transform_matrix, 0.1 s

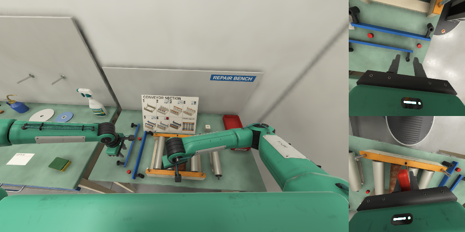R 331 -2 1038, 0 0 -100, -30 96 0, 15. L 413 294 1032, 0 -1 -100, -100 7 -1, 37. Base. Camera 133 1 1674, 65 -1 -76, -1 -100 0
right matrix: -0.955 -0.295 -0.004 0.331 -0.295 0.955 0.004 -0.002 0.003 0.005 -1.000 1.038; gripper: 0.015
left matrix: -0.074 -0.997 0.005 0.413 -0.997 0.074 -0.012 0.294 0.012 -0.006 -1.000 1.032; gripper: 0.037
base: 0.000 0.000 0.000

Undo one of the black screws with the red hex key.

right matrix: -0.975 0.223 -0.002 0.331 0.223 0.975 0.003 -0.004 0.002 0.003 -1.000 1.039; gripper: 0.000
